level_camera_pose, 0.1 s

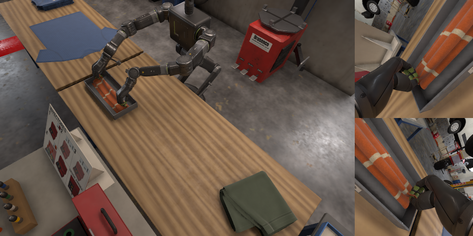R -493 1038 1096, -23 96 13, -61 -4 -79, 1, tips 16 42 122, 21 58 125, 4 57 124, -13 53 122, -28 55 109. L -285 1037 859, 10 97 -24, 86 4 50, 0, tips 16 -42 123, 21 -59 125, 4 -55 125, -13 -52 122, -27 -54 110. Base. Camera 1095, 5 81 59, 100 -6 0
R377760524477596513439496421001t500500500i500500500m500500500r500500500l500500500 L429759465510597476586504550000t500500500i500500500m500500500r500500500l500500500 B500500500

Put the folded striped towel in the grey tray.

R378761525476596517441500419000t500508497i499493498m500498499l500501500 L429760466514596475587500549000t500490496i500508498m500503498
